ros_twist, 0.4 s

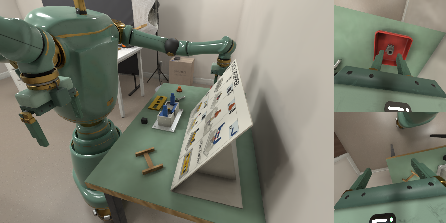R 287 -379 973, 0 0 -100, 0 100 0, 110. L 679 261 855, 0 0 -100, 100 -3 0, 36. Base. Camera 659 -643 1254, -25 80 -55, 96 29 -1

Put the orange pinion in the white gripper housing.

right_twist: {linear: {x: 0.000, y: 0.000, z: 0.000}, angular: {x: 0.00, y: 0.00, z: 0.00}}
right_gripper: {position: 0.110}
left_twist: {linear: {x: -0.084, y: -0.004, z: 0.069}, angular: {x: 0.00, y: -0.01, z: -0.14}}
left_gripper: {position: 0.036}
cmd_vel: {linear: {x: 0.000, y: 0.000}, angular: {z: 0.000}}
